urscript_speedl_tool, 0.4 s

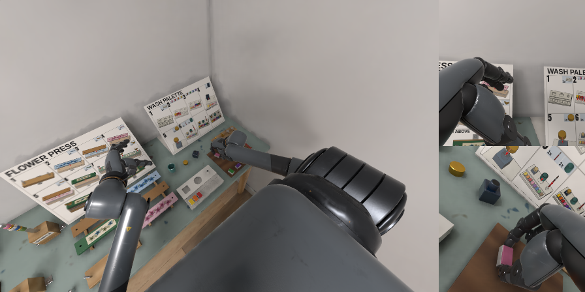R -9 711 489, -1 100 0, -74 -1 68, 13, tips 16 25 123, 25 67 125, 6 44 72, -13 41 64. L -305 462 319, 24 65 73, 79 30 -53, 96, tips 17 13 122, 29 -106 123, 6 -107 125, -18 -107 121. Base. Camera 1535, 0 79 61, 100 0 0

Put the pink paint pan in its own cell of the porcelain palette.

speedl(in_tool([0.001, -0.001, -0.001, 0.00, 0.00, -0.01]), a=5) # right
rq_move(206) # right
set_thumb([-0.003, -0.020, 0.002]) # right
set_index([0.000, 0.019, 0.002]) # right
set_middle([0.000, 0.000, 0.005]) # right
set_ring([0.000, 0.000, 0.005]) # right
speedl(in_tool([0.000, 0.000, 0.000, 0.00, 0.00, 0.00]), a=5) # left
rq_move(0) # left
set_thumb([0.000, 0.000, 0.000]) # left
set_index([0.000, 0.000, 0.000]) # left
set_middle([0.000, 0.000, 0.000]) # left
set_ring([0.000, 0.000, 0.000]) # left
set_base([0.000, 0.000, 0.000])
